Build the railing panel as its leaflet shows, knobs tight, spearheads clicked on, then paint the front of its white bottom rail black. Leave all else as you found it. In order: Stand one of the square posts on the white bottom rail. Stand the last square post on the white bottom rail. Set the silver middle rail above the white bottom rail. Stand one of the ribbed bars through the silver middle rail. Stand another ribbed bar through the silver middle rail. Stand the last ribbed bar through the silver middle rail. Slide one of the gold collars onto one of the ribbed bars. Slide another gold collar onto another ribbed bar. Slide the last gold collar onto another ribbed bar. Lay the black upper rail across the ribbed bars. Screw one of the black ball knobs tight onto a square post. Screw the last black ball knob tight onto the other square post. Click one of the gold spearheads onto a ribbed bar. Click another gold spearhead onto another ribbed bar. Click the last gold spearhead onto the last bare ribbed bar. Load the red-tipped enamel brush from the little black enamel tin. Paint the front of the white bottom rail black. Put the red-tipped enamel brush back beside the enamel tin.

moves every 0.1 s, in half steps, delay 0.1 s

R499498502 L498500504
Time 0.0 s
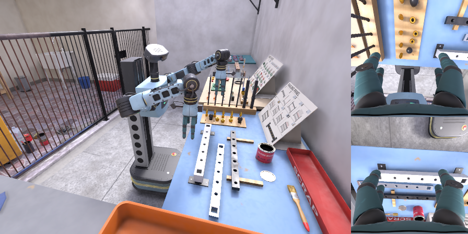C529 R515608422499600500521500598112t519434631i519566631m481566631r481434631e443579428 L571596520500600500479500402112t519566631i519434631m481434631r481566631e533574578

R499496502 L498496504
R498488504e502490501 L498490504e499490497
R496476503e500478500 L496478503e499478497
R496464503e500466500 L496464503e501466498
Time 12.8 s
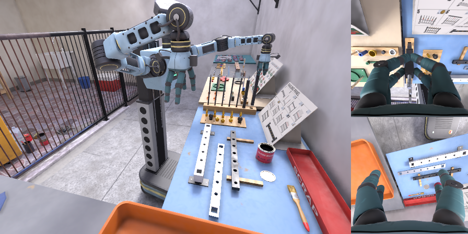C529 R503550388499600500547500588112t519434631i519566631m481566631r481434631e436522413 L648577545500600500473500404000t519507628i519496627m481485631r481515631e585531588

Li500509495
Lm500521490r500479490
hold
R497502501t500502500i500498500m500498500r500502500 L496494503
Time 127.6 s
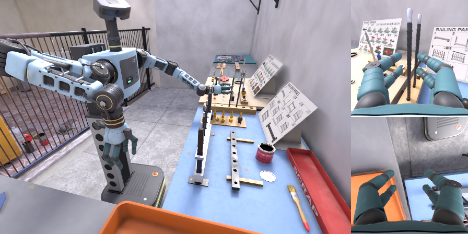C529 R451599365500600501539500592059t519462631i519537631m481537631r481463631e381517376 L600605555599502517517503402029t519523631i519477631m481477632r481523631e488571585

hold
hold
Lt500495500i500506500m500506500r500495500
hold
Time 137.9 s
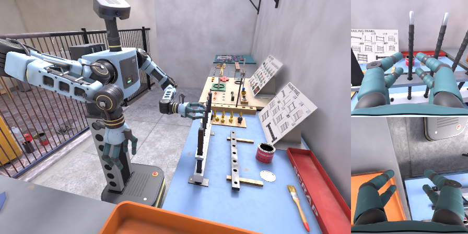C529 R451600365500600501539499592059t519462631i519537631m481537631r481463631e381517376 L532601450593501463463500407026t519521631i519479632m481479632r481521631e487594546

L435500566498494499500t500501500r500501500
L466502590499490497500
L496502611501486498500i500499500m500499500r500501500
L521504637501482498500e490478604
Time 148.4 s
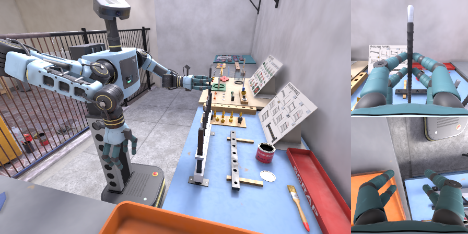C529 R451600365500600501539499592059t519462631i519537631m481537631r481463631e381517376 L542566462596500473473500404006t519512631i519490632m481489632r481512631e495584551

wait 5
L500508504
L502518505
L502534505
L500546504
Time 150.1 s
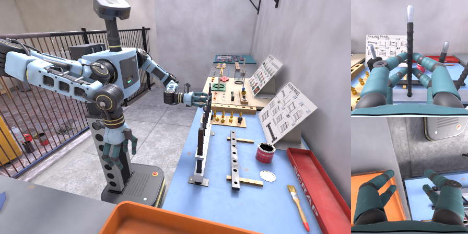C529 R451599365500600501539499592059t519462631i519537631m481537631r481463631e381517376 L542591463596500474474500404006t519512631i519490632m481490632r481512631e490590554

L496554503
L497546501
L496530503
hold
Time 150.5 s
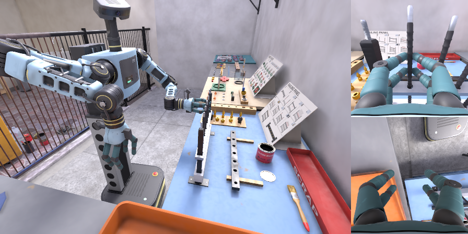C529 R451600365500600501539499592059t519462631i519537631m481537631r481463631e381517376 L542599463596501474474500404006t519512631i519490632m481490632r481512631e487593554

hold
L499500502
hold
hold
Lt500498499i500504498m500503499r500495498
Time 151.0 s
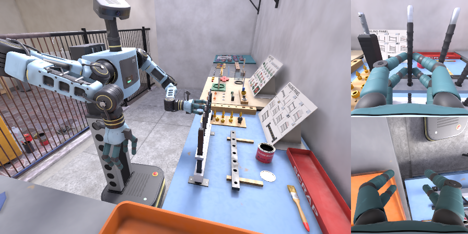C529 R451600365500600501539499592059t519462631i519537631m481537631r481463631e381517376 L542601463596501474474500404006t519512631i519490632m481490632r481512631e487593553

Lt500499500i500501500m500501500r500498500
Lt500501500i500499500m500499500r500501500
Lt500503500i500497500m500497500r500503500
Lt500505500i500495500m500495500r500505500
L498500504t500508500i500490500m500490500r500509500
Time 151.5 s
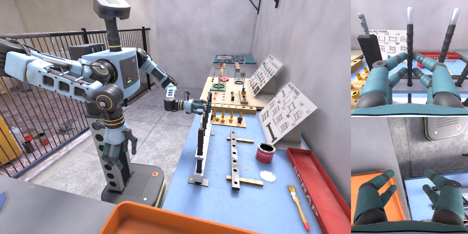C529 R451599365500600501539499592059t519462631i519537631m481537631r481463631e381517376 L542600463596501474474500404010t519514631i519488632m481488632r481514631e487593553

Lr500506500
Li500495499m500495499
hold
hold
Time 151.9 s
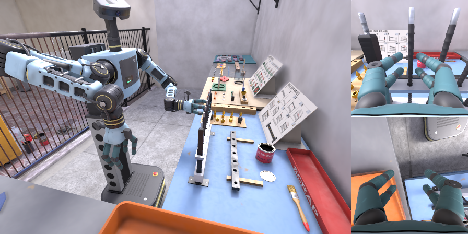C529 R451600365500600501539499592059t519462631i519537631m481537631r481463631e381517376 L542601463596501474474500404026t519521631i519479632m481479631r481521632e487593554

L496500503
L487498505
L472498509e499502506
L453498515e492504512
L435498520e488508516
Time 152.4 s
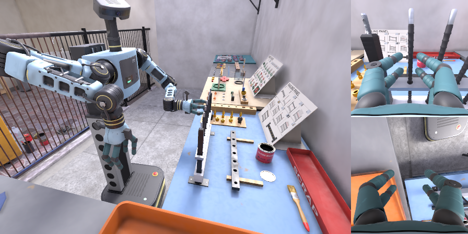C529 R451600365500600501539499592059t519462631i519537631m481537631r481463631e381517376 L540601463596501474474500404026t519521631i519479631m481479631r481521632e486594554

L427498523
L425498522
L437498521
L450500516
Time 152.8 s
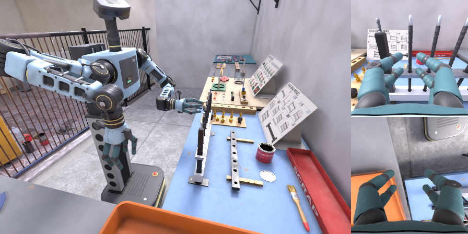C529 R451599365500600501539499592059t519462631i519537631m481537631r481463631e381517376 L529601466596501473473500404026t519521631i519479631m481479631r481521632e484595557

L468500511
hold
hold
hold
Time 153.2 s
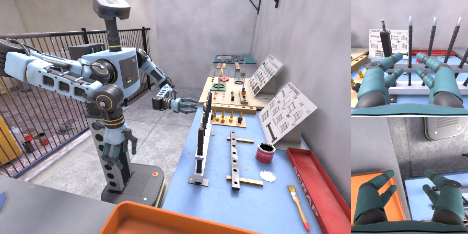C529 R451599365500600501539499592059t519462631i519537631m481537631r481463631e381517376 L524601468596501473473500404026t519521631i519479631m481479631r481521632e482597558

hold
B500500499
B500502493
B500507482
B501512468
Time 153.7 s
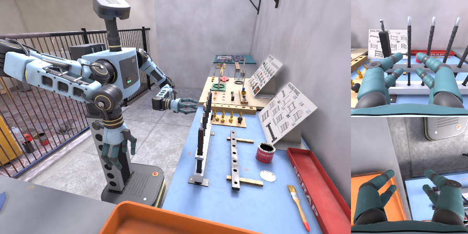C529 R449600364500600501540499592059t519462631i519537631m481537631r481463631e380517377 L524601466596501472472500404026t519521631i519479631m481479631r481521632e482597558

B501516455
B502519443
B502523434
B502525428
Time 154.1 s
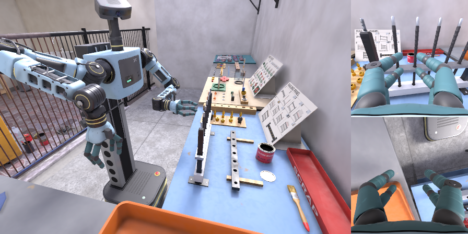C529 R434599367500600501553500585059t519462631i519537631m481537631r481463631e368517387 L522601458591501459459500409026t519521631i519479631m481479631r481521632e492597554

B502527424
B503527421
B503527422
B503526426
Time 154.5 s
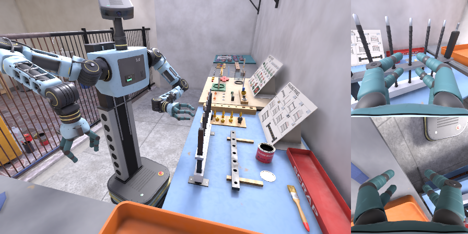C529 R409599375500600501570499571059t519462631i519537631m481537631r481463631e350517409 L515600444580501440440500420026t519521631i519479631m481479631r481521632e507597545

B502524432
B502520440
B502517451
B501513463
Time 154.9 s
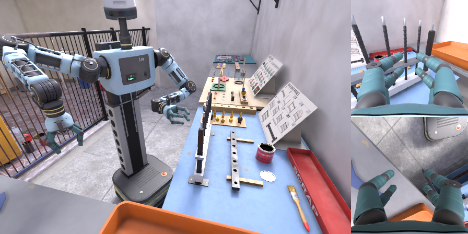C529 R391599386500600501582499557059t519462631i519537631m481537631r481463631e338517431 L508601434567501426426500433026t519521631i519479631m481479631r481521632e519597534

B500508477
B500503490
hold
hold
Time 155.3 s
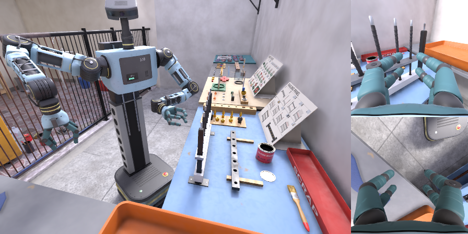C529 R385599390500600501585500552059t519462631i519537631m481537631r481463631e335517441 L505601431563501422422500437026t519521631i519479631m481479631r481521632e523597529

hold
hold
hold
L501498503
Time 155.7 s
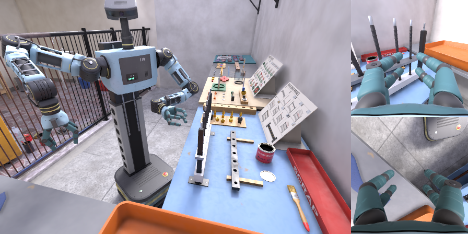C529 R385599390500600501585499552059t519462631i519537631m481537631r481463631e335517441 L505601431563501422422500437026t519521631i519479631m481479631r481521632e523597529

L505494503497500496500
L513484502496500489500
L524470505492500480500e509496513
L534454507488498470500e515494520
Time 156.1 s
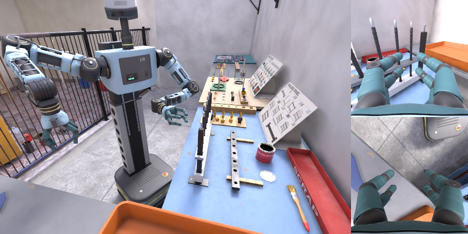C529 R385600390500600501585499552059t519462631i519537631m481537631r481463631e335517441 L506599431563498422422502437026t519521631i519479631m481479631r481521632e524596529

L543438512485498457500e517492528
L549424517482498445500e524486534
L550412522481498433500e528482542
L548402530481496420500e532476549
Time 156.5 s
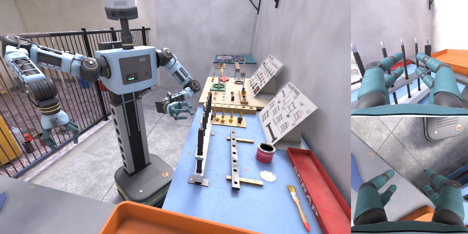C529 R385600390500600501585499552059t519462631i519537631m481537631r481463631e335517441 L513590432561479424424514436026t519521631i519479631m481479631r481521632e526595533

L539394539482494407500e534472554
L527392546483492392500e535466561
L508396553487490379500e537460566
L490406557489488366500e535452570
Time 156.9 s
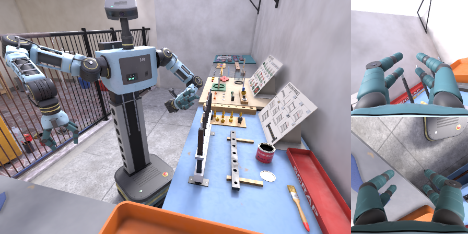C529 R385600390500600501585499552059t519462631i519537631m481537631r481463631e335517441 L518573438544446428440542432026t519521631i519479631m481479631r481521632e532591541

L471426561490486358500e533446574
L452450563492486350500e532440573
L435478566489488346500e528438571
L420506570487494347500e525434568
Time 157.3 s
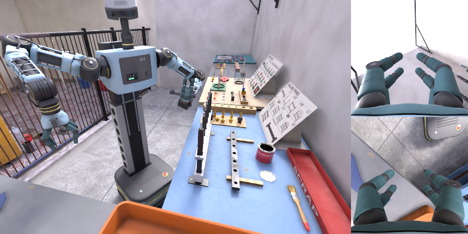C529 R385600390500600501585499552059t519462631i519537631m481537631r481463631e335517441 L513560447499426433488567426026t519521631i519479631m481479631r481521632e537583552

L407536578483504350500e520434560
L400564588482516356500e516434554
L402592599486530362500e512436550
L412620609491540367500e509438546
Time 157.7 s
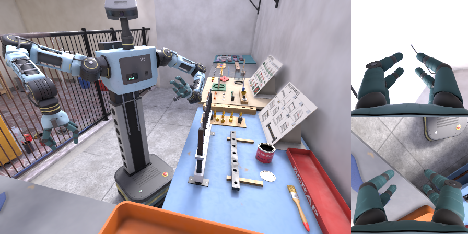C529 R385599390500600501585499552059t519462631i519537631m481537631r481463631e335517441 L497566459444444439535550421026t519521631i519479631m481479631r481521632e540574563

L433644617498548370500e506440543
L463664624504550371500
L499678626513548371500
L540682625517544371500
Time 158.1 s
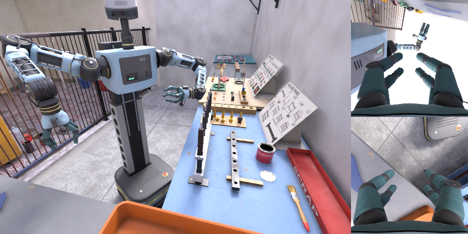C529 R385599390500600501585499552059t519462631i519537631m481537631r481463631e335517441 L486588477410494458540522411026t519521631i519479631m481479631r481521632e541564570

L580678625522540371500
L617664621524536372500
L649644616526530373500
L674618610526524375500
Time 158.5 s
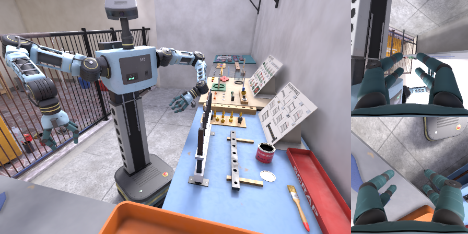C529 R385599390500600501585500552059t519462631i519537631m481537631r481463631e335517440 L495614494417550476532508406026t519521631i519479631m481479631r481521632e540556577

L691590602527518378500
L695560593525516383500
L690534580522514389500
L676510567519514396500
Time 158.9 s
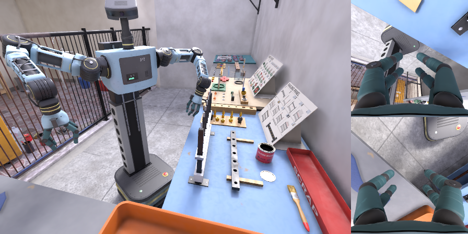C529 R385599390500600501585500552059t519462631i519537631m481537631r481463631e335517440 L527632512468595495524502403026t519521631i519479631m481479631r481521632e537549583

L657494551517516404500
L636482536514518411500
L612476520511520421500
L590470507509520431500
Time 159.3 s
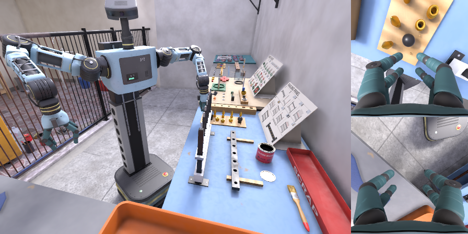C529 R385599390500600501585500552059t519462631i519537631m481537631r481463631e335517440 L552632520517598503516501401026t519521631i519479631m481479631r481521632e534546587

L571470496507518439500
L556470489504518449500
L543472485501516456500
L532474484500514462500
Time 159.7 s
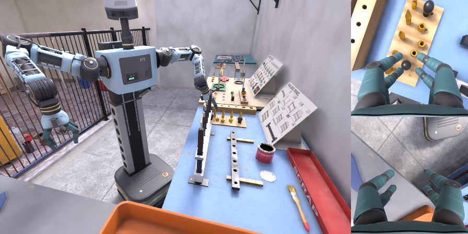C529 R385599390500600501585500552059t519462631i519537631m481537631r481463631e335517440 L564628519547588503506501400026t519521631i519479631m481479631r481521632e535546587

L522480486499512471500
L514484489499508479500
L508490493500506487500
hold
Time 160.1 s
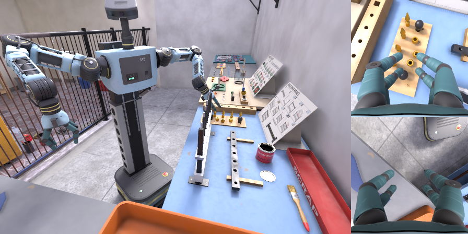C529 R385599390500600501585500552059t519462631i519537631m481537631r481463631e335517440 L568624517560580500500500400026t519521631i519479631m481479631r481521632e535547586

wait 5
L497500501
hold
hold
hold
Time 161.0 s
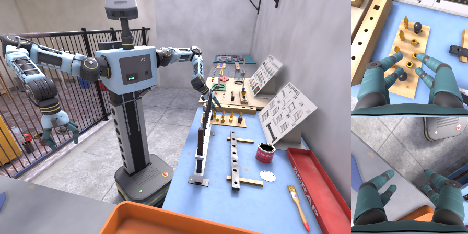C529 R385599390500600501585500552059t519462631i519537631m481537631r481463631e335517440 L568624516562579499499500400026t519521631i519479631m481479631r481521632e535548586

L502510501t500501500i500499500m500498500r500501500
L506522501t500503500i500496500m500496500r500504500
L509538500
L511546501t500503500i500496500m500497500
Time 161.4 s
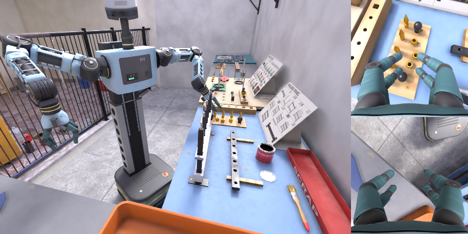C529 R385599390500600501585500552059t519462631i519537631m481537631r481463631e335517440 L569626516562579500499500400030t519523631i519477631m481477631r481523632e535548585

L511546501i500498500
L510538503
hold
hold
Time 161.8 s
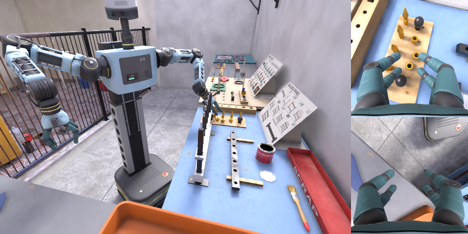C529 R386599390500600501585500552059t519462631i519537631m481537631r481463631e335517440 L571633516562579500499500400034t519525631i519475631m481475631r481525632e537551583

L499504502
hold
hold
hold
hold
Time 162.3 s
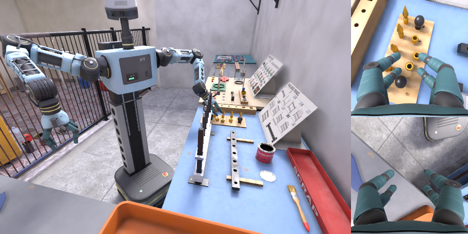C529 R385599390500600501585500552059t519462631i519537631m481537631r481463631e335517440 L571634516562579499499500400035t519525631i519475631m481475631r481525632e537552583

L504516502t500499500i500501500m500501500r500499500
L508532502
L511546501
L513552500t500499500i500501500
L513550500
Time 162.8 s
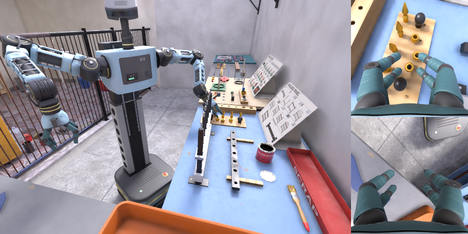C529 R385599390500600501585500552059t519462631i519537631m481537631r481463631e335517440 L572638516562579500499500400033t519525631i519475631m481475631r481524632e538554582

L511544501
L506530501
L504516502
hold
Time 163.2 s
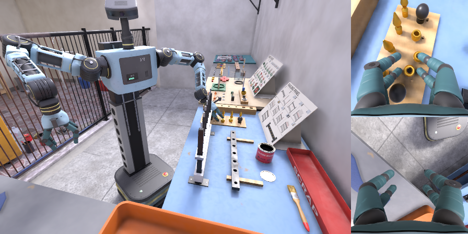C529 R386599390500600501585500552059t519462631i519537631m481537631r481463631e335517440 L574645516562579500499500400032t519524631i519476631m481476631r481524632e538558579

hold
hold
Lt500494500i500505500m500505500r500494500
hold
Lt500494500i500505500m500505500r500494500
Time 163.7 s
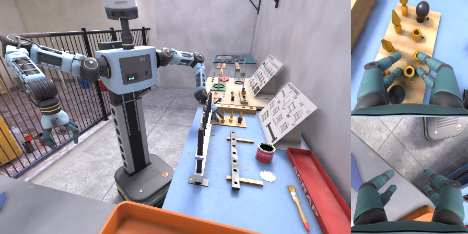C529 R385599390500600501585500552059t519462631i519537631m481537631r481463631e335517440 L574646516562579499499500400030t519523631i519477631m481476631r481523632e538558579

Lt500494500i500505500m500505500r500494500
Lt500494500i500505500m500500499r500499499
Lt500494500i500505500m500500499
Lt500494500i500505500
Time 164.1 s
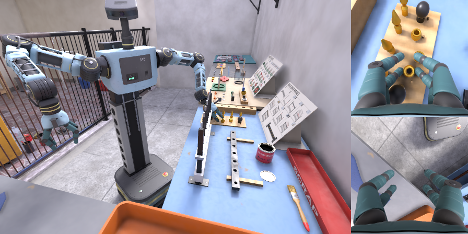C529 R385599390500600501585500552059t519462631i519537631m481537631r481463631e335517440 L574646516562579499499500400017t519515631i519482631m481479632r481519632e538558579

Lt500494500i500505500
Lt500494500i500505500m500500501
Lt500495500i500505500m500499500
Li500505500
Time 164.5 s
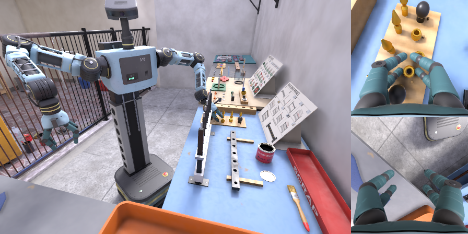C529 R386599390500600501585500552059t519462631i519537631m481537631r481463631e335517440 L574646516562579499499500400002t519507631i519489631m481478631r481520631e538558579

Li500505500
Lt500498499i500502499m500503500r500498500
Lt500494497i500507496m500508498r500492498
Lt500491495i500512494m500513496r500488496
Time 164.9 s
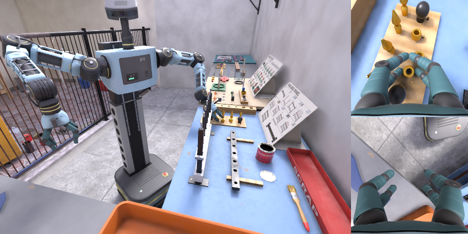C529 R386599390500600501585500552059t519462631i519537631m481537631r481463631e335517440 L574646516562579499499500400000t519505632i519492632m481478631r481519631e538558579

Lt500490495i500513493m500514495r500487495
Lt500491496i500513494m500513496
hold
hold
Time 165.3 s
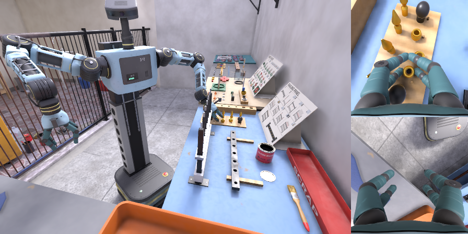C529 R386599390500600501585500552059t519462631i519537631m481537631r481463631e335517440 L574646516562579499499500400000t519503631i519492631m481480631r481517631e538558579

Lr500488496
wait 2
L499498502
L499488502
L499476502
L499460502
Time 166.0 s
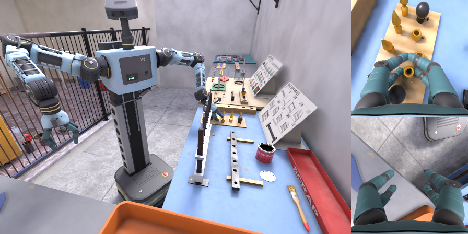C529 R386599390500600501585500552059t519462631i519537631m481537631r481463631e335517440 L574645516562579499499500400000t519503631i519492631m481480631r481517631e538558579

L497450501
L497452501
L497460501
L499474502500498500500
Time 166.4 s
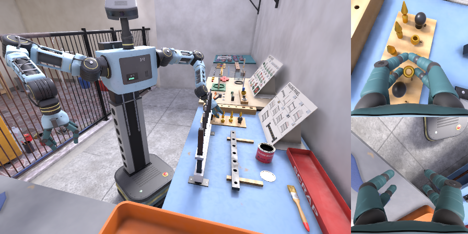C529 R385599390500600501585500552059t519462631i519537631m481537631r481463631e335517440 L574638516562579499499500400000t519503631i519492631m481480631r481517631e538555581

hold
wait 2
L499498502
hold
hold
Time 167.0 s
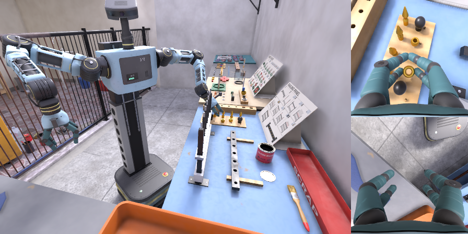C529 R386599390500600501585500552059t519462631i519537631m481537631r481463631e335517440 L574636516562579500500500400000t519503631i519492631m481480631r481517631e537553582

L499482502
L500462500
L497434496500502500500
L495408491500506500500
L493380481500510500500
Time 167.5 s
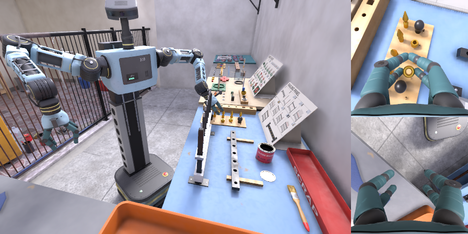C529 R386599390500600501585500552059t519462631i519537631m481537631r481463631e335517440 L574631516562579500500500400000t519503631i519492631m481480631r481517631e537551583

L491358473500514500500
L489342468500518500500
L486332464500520500500
L487328463500520500500
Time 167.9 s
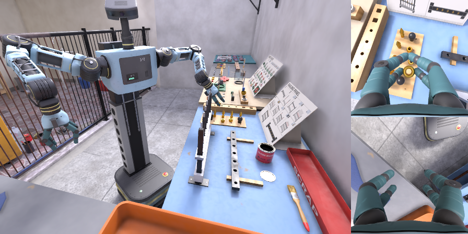C529 R386599390500600501585500552059t519462631i519537631m481537631r481463631e335517440 L573612512561579496493500400000t519503631i519492631m481480631r481517631e534544587

L486326460500520500500
L482330454500520500500
L476338444500520500500
L464360427500518500500
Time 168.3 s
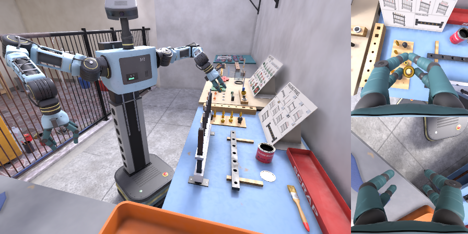C529 R385599390500600501585500552059t519462631i519537631m481537631r481463631e335517440 L571585506560579489483500401000t519503631i519492631m481480631r481517631e533542588

L453386409500516500500e573530384
L438424388
L425456373e567520324
L416482365e552502321
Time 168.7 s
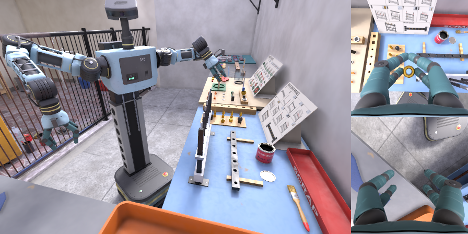C529 R386599390500600501585500552059t519462631i519537631m481537631r481463631e335517440 L565566493559579484474499403000t519503631i519492631m481480631r481517631e543546574

L414498364e535480330
Re500500500 L421506378e516462355
L432510397e503456382
L451516426e497460419
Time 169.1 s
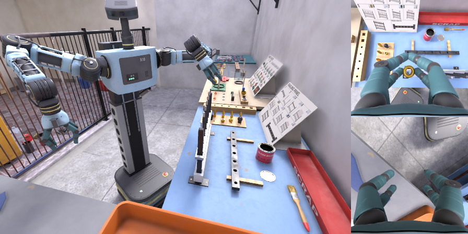C529 R386599390500600501585500552059t519462631i519537631m481537631r481463631e335517441 L554565474559579484474500404000t519503631i519492631m481480631r481517631e550545547

L468520451e495464451
L483516474
L492510489
hold
